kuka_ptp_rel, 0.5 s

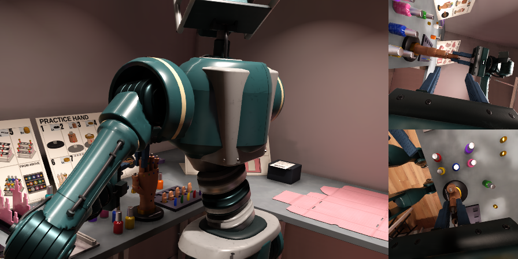R joints 104 30 -111 121 -87 71 -2, 350 -83 187, 0 0 -100, 100 0 0, 15. L joints -13 51 -36 130 138 -17 -19, 291 44 183, 38 -93 0, 0 0 100, 56. Torso joints 455. Base. Camera -479 772 527, 58 -79 -18, -79 -60 7

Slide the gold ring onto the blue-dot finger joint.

R: PTP_REL {A1 -0.02, A2 -0.23, A3 -0.16, A4 0.10, A5 -0.41, A6 -0.04, A7 0.37}
R: GRIP(28.3)
L: PTP_REL {A1 -0.05, A2 0.00, A3 0.06, A4 0.00, A5 0.03, A6 -0.04, A7 -0.02}
